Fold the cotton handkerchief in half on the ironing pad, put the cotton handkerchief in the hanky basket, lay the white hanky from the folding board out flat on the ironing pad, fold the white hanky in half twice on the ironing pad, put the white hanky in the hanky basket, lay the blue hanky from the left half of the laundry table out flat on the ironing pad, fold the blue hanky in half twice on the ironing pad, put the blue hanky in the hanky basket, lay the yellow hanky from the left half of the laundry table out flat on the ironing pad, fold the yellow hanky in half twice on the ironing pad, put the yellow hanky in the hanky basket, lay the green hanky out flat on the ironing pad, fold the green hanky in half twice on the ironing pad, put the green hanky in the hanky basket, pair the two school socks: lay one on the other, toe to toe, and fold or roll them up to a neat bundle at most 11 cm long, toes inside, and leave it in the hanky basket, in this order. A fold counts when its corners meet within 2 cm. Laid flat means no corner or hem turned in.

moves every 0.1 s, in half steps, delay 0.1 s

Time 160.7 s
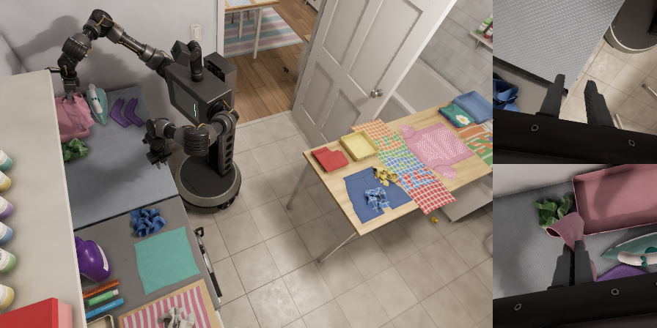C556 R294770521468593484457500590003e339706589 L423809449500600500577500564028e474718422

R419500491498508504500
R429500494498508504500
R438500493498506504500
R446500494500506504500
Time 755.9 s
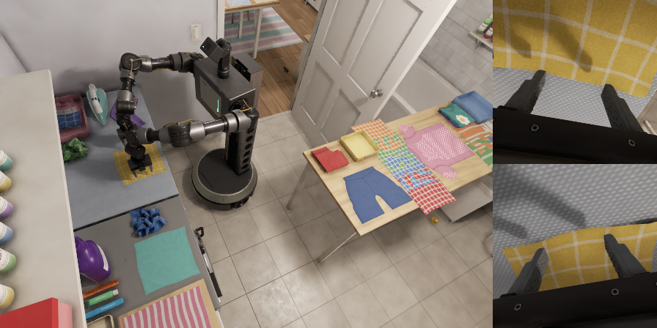C556 R366840505500600499589501546076e373743563 L392840456499600500589501546076e452747453

R505534494 L495534506
R502526497 L498526503
R501518498 L500518503
R500510500
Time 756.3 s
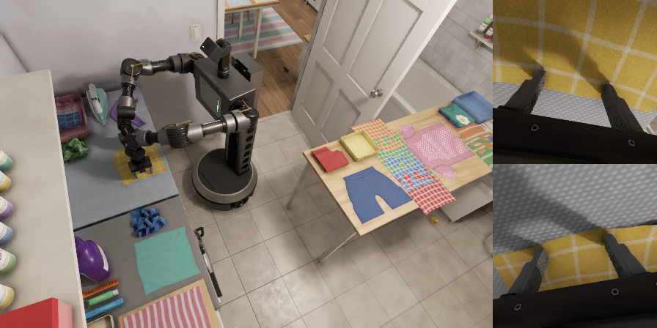C556 R367847504500600500589500545076e373749559 L391847457500600500589500546076e449753456

hold
hold
hold
R500504500500500500495 L500504497500500500495
hold
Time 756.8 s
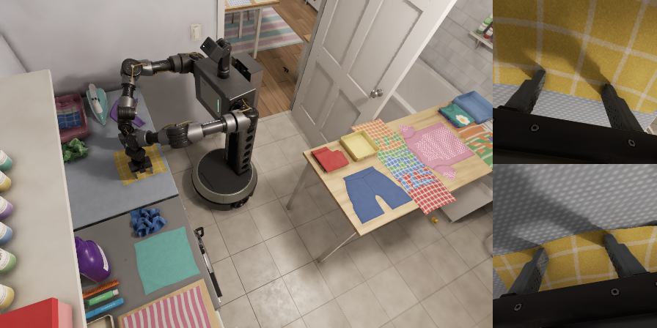C556 R367847504500600500589500545076e373749559 L391847457500600500589500546076e449753456

R500504500500500500495
R500504500500500500497 L500504500498500499497
hold
hold
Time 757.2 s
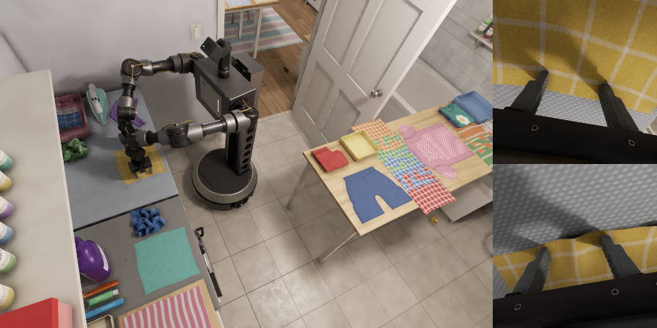C556 R367847504500600500589500545068e373749559 L391847457500600500589500546068e449754456

hold
R500504500500500500495 L500504500502502501495
hold
R499504502500500500497 L498504499500500500497
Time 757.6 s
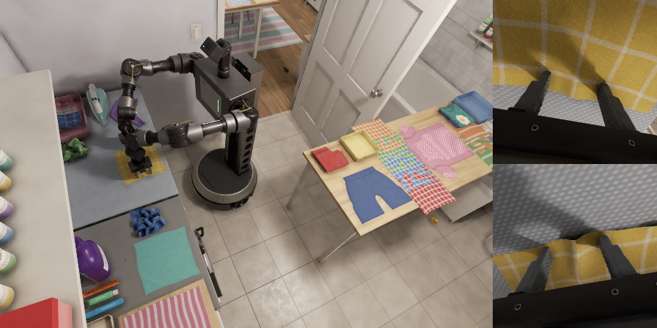C556 R367847504500600500589500545063e373749559 L391847457500600500589500545063e449753456

hold
R497504500500500500495 L500504497500500500495
hold
R500504500
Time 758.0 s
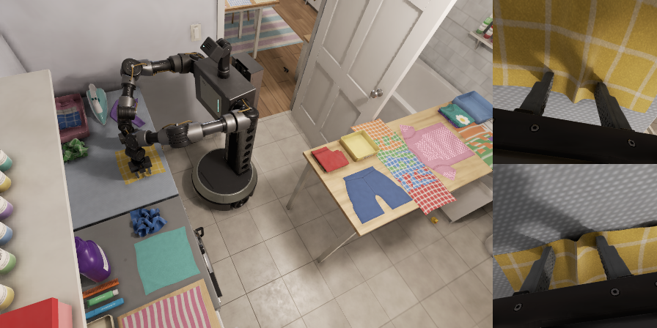C556 R367847504500600499589500545055e373749559 L391847457500600500589500545055e449754456

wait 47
R500504500500500500495 L501504498500500500495
hold
R500504500500500500495 L501504498500500500495
L500504500498500499497
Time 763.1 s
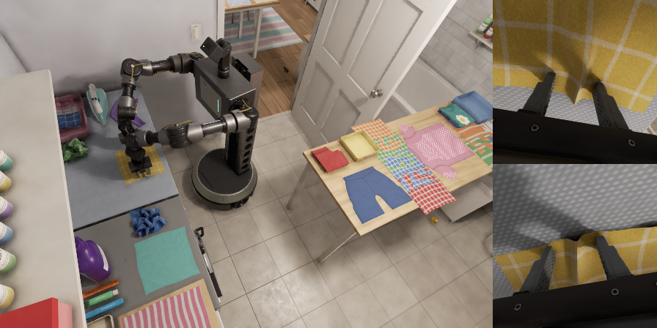C556 R367847504500600499589500545055e373749559 L391847457500600500589500545051e449753456

hold
L498504499500500500500
hold
R500504500500500500497
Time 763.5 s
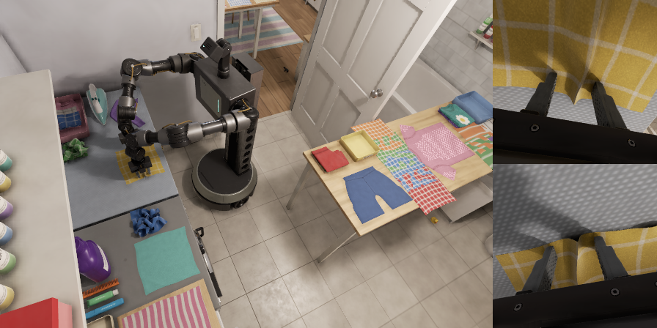C556 R367847504500600499589500545050e373749559 L391847457500600500589500545048e449754456

hold
hold
R499504502500500500495 L501504498500500500495
hold
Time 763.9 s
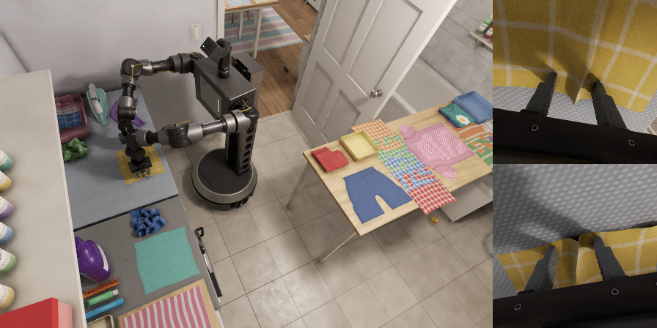C556 R367847504500600499589500545047e373749559 L391847457500600500589500545048e449754456

R497504500502500501497 L498504499500500500495
L498504499500500500497
hold
R500504500
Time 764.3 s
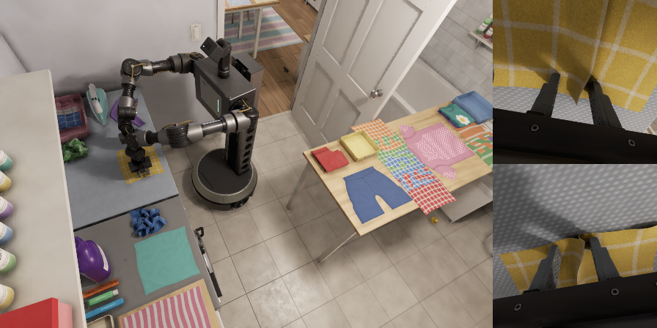C556 R367847504500600500589500545040e373749559 L391847457500600500589500545040e449754456

R500504500500500500495 L500504500500500500495
hold
R497504500500500500497 L501504498500500500497
hold
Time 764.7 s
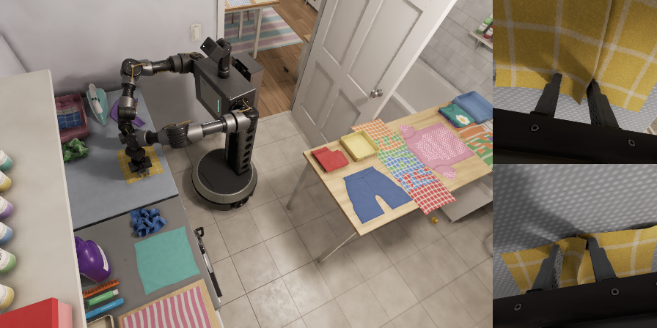C556 R367847504500600500589500545035e373749559 L391847457500600500589500545035e449754456

R500504500500500500495 L498504499500500500495
R500504500
hold
hold
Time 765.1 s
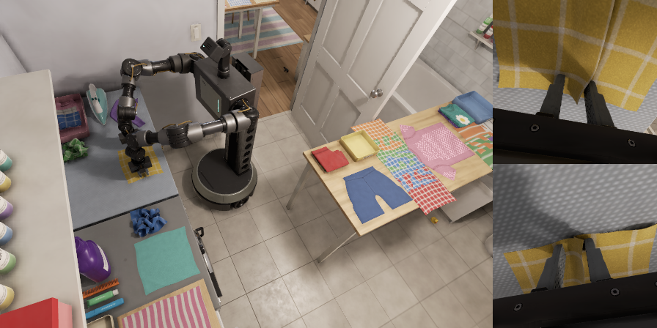C556 R367847504500600500589500545027e373749559 L391847457500600500589500545027e449754456

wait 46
R500504500500500500495 L501504498500500500495
hold
R500504500500500500495 L500504500500500500495
R500504500500500500504
R499504502500500500507
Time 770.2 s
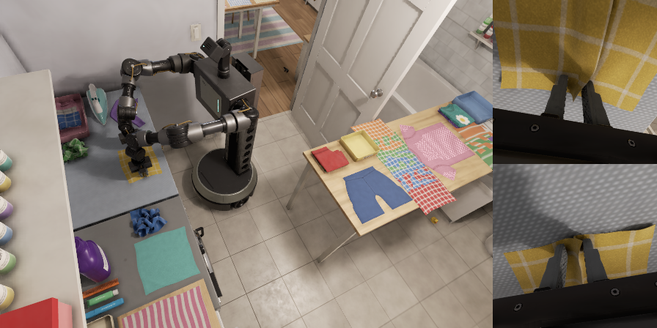C556 R367847504500600500589500545023e373749559 L391847457500600500589500545021e449754456

hold
R498504499500500500515
hold
hold
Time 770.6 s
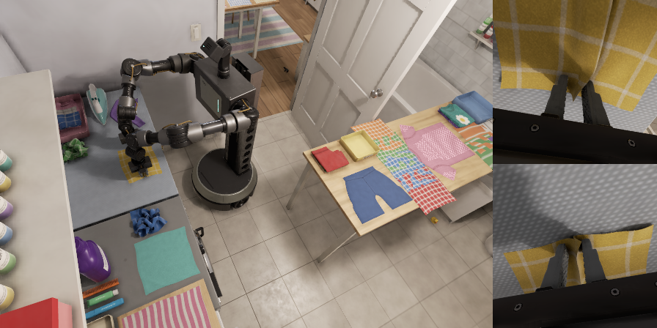C556 R367847504500600499589501546020e373749559 L391847457500600500589500546021e449754456

R499504502501500498496
R499504502501500498495
hold
R500504500500500500495
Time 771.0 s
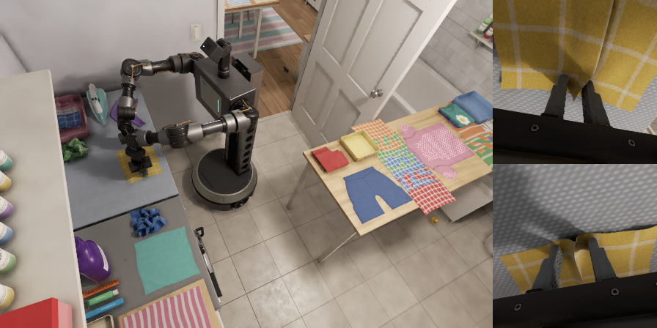C556 R367847504500600500589500546024e373749559 L391847457500600500589500546021e449753456

R500504500500500500495
R500504500500500500495
R500504500500500500497
R499504502500500500490
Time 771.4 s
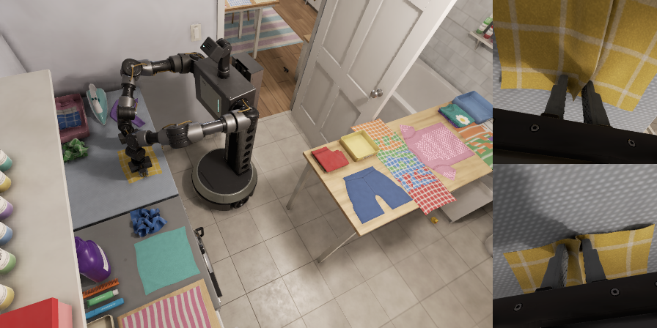C556 R367847504500600500589500546020e373749559 L391847457500600500589500546021e449754456

R499504502500502500495
hold
hold
hold
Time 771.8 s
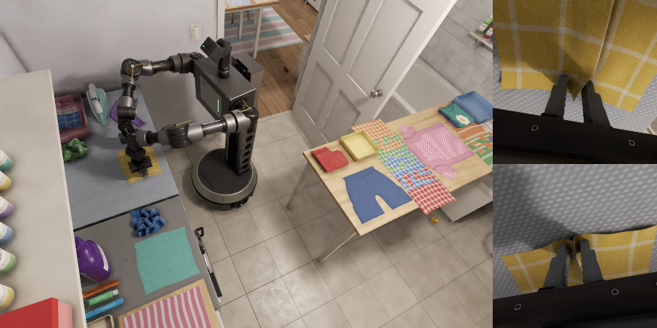C556 R367847504500600499589500545020e373749559 L391847457500600500589500546021e449754456

hold
R500504500500500500495 L498504499500500500495
hold
R500504500500500500495 L498504499500500500495
R500504500501500498504 L501504498500500500495
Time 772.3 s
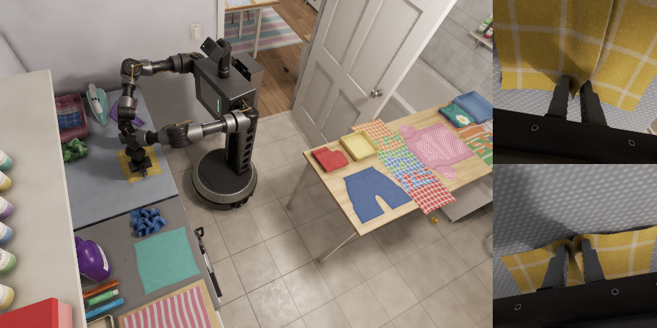C556 R367847504500600499589500545015e373749559 L391847457500600500589500546016e449754456

R500504500501500498504
L500504497500500500497
R500504500500500500514
L498504499500500500503
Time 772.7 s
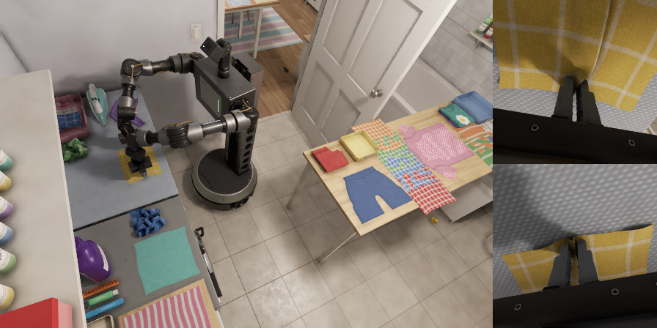C556 R367847504500600500589500545009e373749559 L391847457500600500589500546007e449754456

hold
R500504500500500500496 L500504500500500500497
R500504500500500500495 L500504500500500500497
hold
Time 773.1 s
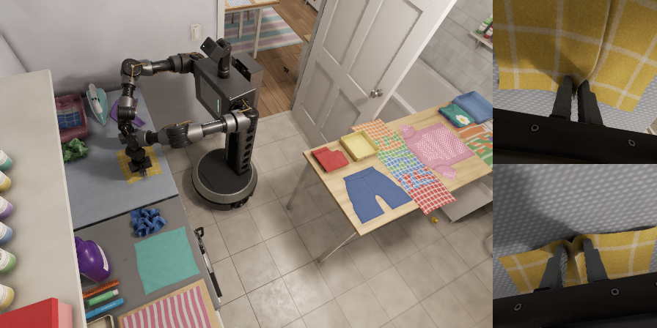C556 R367847504500600500589500545023e373749559 L391847457500600500589500546005e449754456

R500504500500500500495 L501504498500500500497
hold
hold
R499504502500500500497 L498504499500500500504
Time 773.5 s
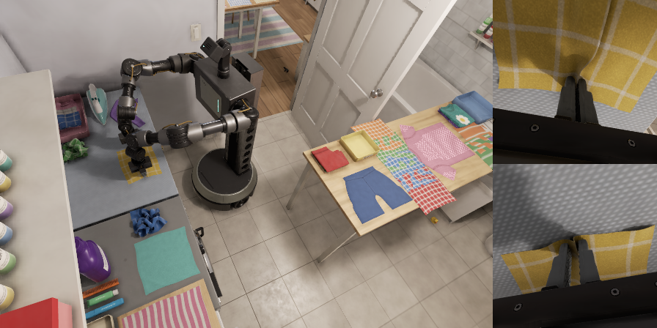C556 R367847504500600499589500545011e373749559 L391847457500600500589500546002e449753456

hold
R500504500500500500497
hold
R500504500
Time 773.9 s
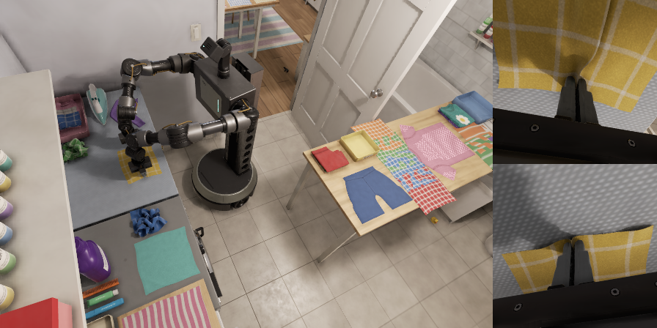C556 R367847504500600499589501545002e373749559 L391847457500600500589500546002e449754456

hold
R500504500501500498497
hold
hold
R500490500500500500504 L500490500
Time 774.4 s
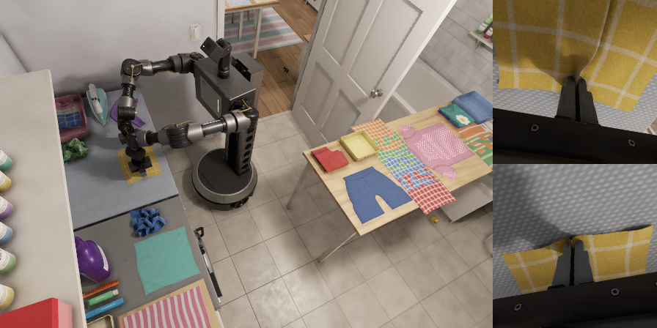C556 R367847504500600500589500545002e373749559 L391847457500600500589500546002e449754456

R500476500 L500476500
R500458500e506462505 L500456497
R500446500e509456504 L501446498
R500440497500500503500e509460504 L498440496499502502500
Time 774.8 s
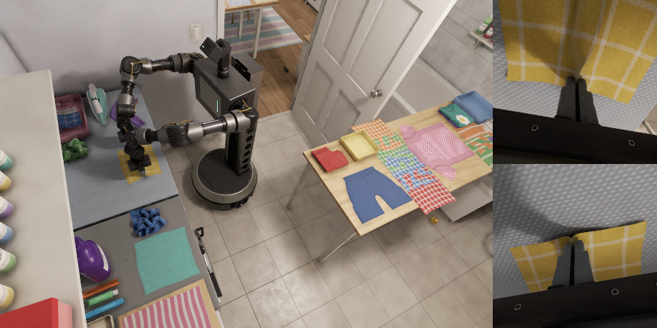C556 R367841504500600500589500545002e374745560 L390841457499600500589500546002e450750455

R496442492499500504500e509464504 L496442492498502503500
R494444485498500506500 L491444486496502505500
R492446481497502508500 L490446480498502506500
R493446480497502508500 L490448477497502508500
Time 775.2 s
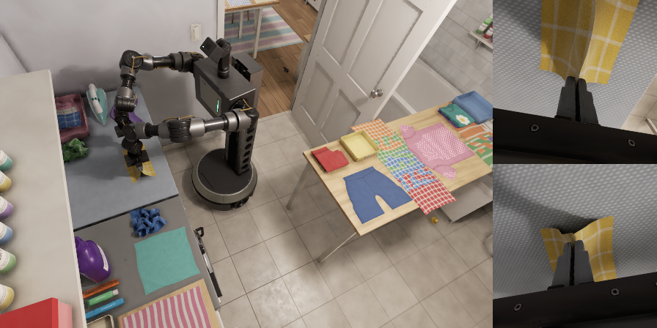C556 R366829502497600498589504545002e376737561 L389829455497600498590504544002e452742455

R491450478497502508500 L488450473496502509500e513464500
R491462468496504509500 L485462464496502509500
R491478458494506511500 L482478454496504509500
R490492450494506511500 L482492444494506511500
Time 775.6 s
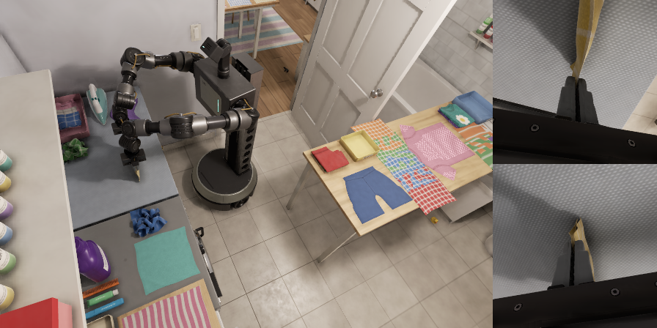C556 R364820497491599496590510542002e379732559 L387820449491599496590510543002e454736455

R491502448496506509500 L481500443494508511500
R493504452496506509500 L483502447496506509500
R496502459496506509500 L485502454496506509500
R496502469497504508500 L489502464497504508500
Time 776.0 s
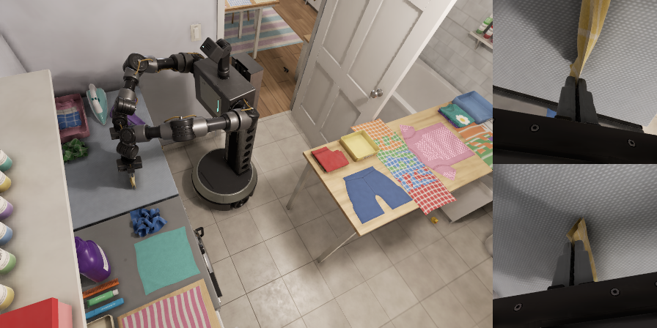C556 R362820486484599494591517538002e384734551 L383820437484598493591517538002e455737453

R497502480498502506500 L492502477498502506500e501514488
R498500489498502503500 L497500488e500510493
Le500504497
hold
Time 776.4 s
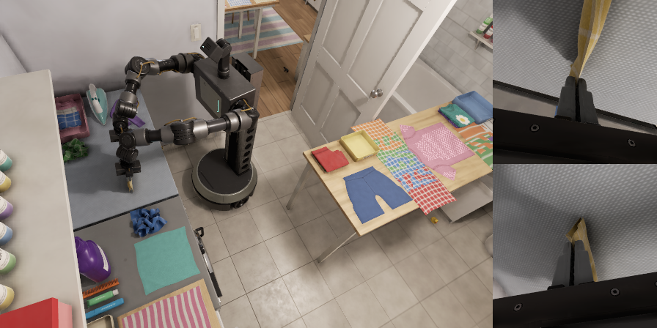C556 R362820482481598492591521536002e387735547 L381820433481598492591521536002e456740450

hold
hold
hold
hold
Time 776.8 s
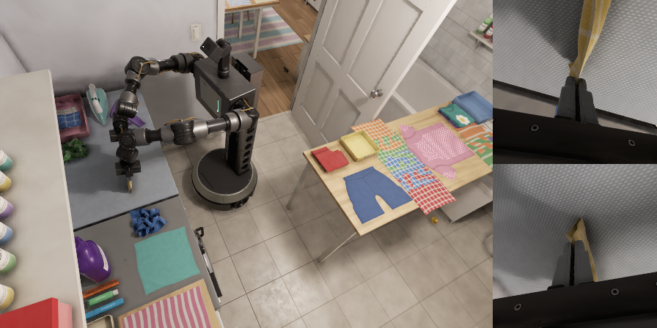C556 R362820483481598492591521536002e387735547 L381820433481598492591521536002e456740450

hold
hold
hold
hold
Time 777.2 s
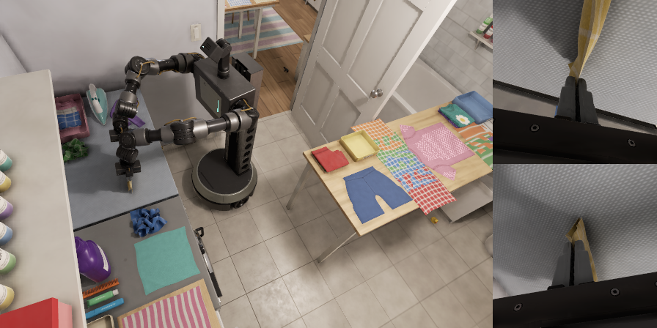C556 R362820483481598492591521536002e387735547 L381820433481598492591521536002e456740450

hold
hold
hold
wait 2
R509504504500500503500 L509504504499500502500
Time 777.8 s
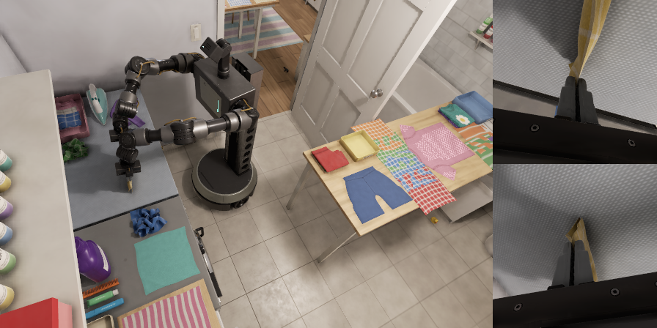C556 R362820483481598492591521536002e387735547 L381820433481598492591521536002e456740450

R518506509498500506500 L520508507496500505500
R528508513496500509500 L530508510496500509500
R536510515494500511500e492484517 L536510515496502512500
R540514517495500514500 L540512517496502515500
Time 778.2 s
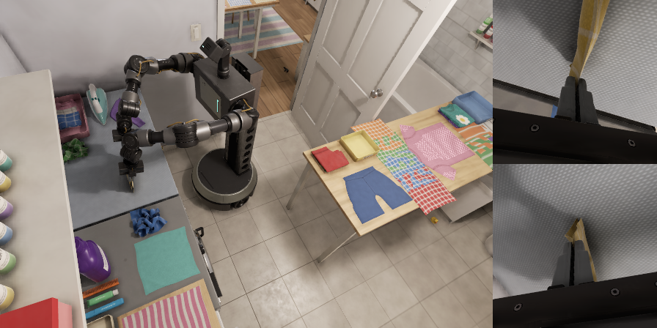C556 R365821484477597491590525536002e386734549 L385821434478597490590524536002e461738445

R541516516494500515500 L540516517494500515500
R538516513494500515500 L536516515494500515500
R535518514494500515500 L536520515495500514500
R534522515494500515500 L535522514495500516500
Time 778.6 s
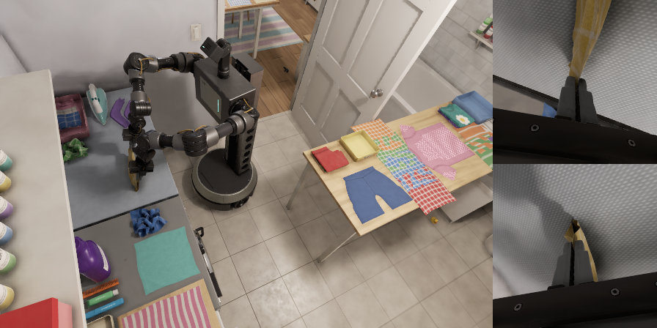C556 R373824487467593487587536534002e386732550 L393824437467593486587535534002e472738434

R534526515494500515500 L535526514495500516500
R533526512495500516500 L533526512494500518500
R533526512494500518500 L530526513492500517500
R532528514494500518500 L530528513494500515500
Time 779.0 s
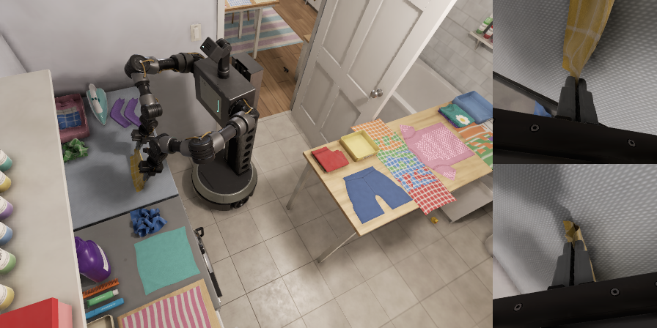C556 R381830490455588482582548532002e389735545 L400830440455588482581548532002e481742426

R529530514494500515500 L530530513494500515500
R529532512495500514500 L530530513494500515500
R530530510495500514500 L530532513495500514500
R530532513495500514500 L529532512495500514500
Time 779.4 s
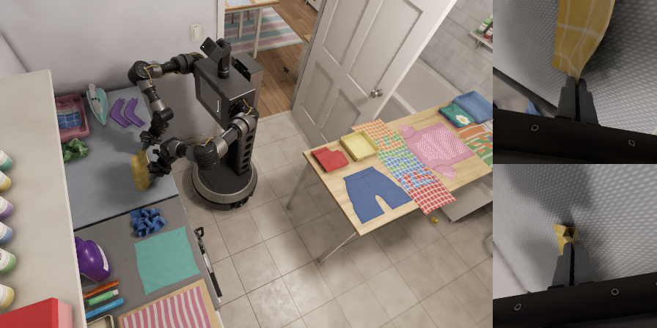C556 R386835492447582479577557530002e392738540 L406835443447582479576557530002e484746423

R529530512495500514500e543524460 L529530512496500512500e512526487
R527528510496500512500 L527526510496500509500
R524524511498500509500 L526524512497502508500
R520518510498500506500 L520520510498502506500
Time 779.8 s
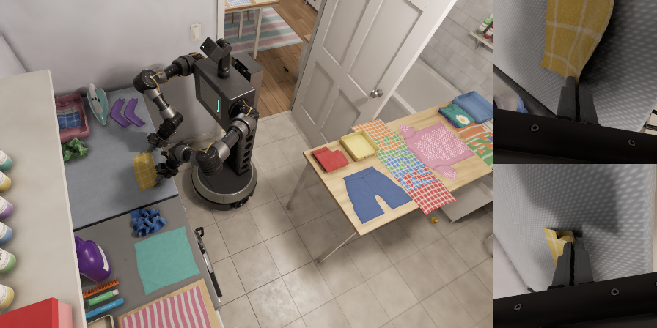C556 R392841494440576476571565528002e400743532 L412841445440577476571564529002e486752420

R512512507 L514514505499500504500
R508508503
L502502501
hold
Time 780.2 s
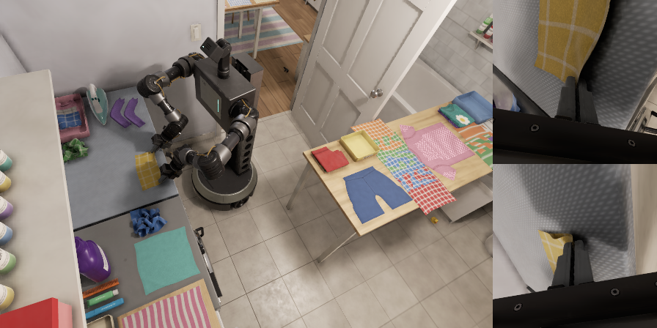C556 R395845496438574475569567528002e404747529 L415844446438574476569567528002e488756419

hold
hold
R500498500500500500514
R500498500500500500512
hold
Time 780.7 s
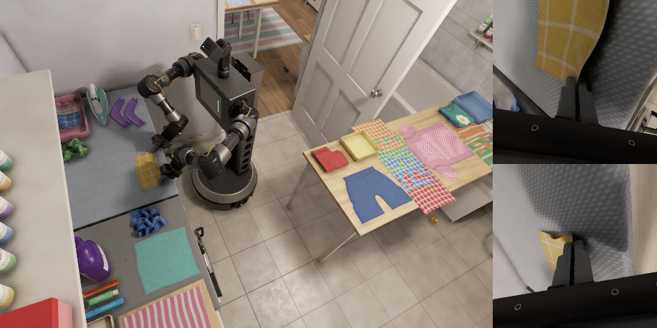C556 R395844496438575475569567528002e404747529 L415844446438575476569567528002e488756419

hold
R503504502500500500500
hold
R500502507
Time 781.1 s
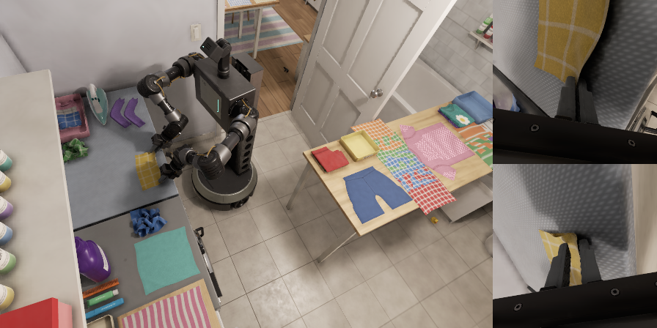C556 R395844496437574475569567527014e404747529 L415844446438575476569567528002e488756419

R498500516
R494500525
R489498532
R488496536e494484508
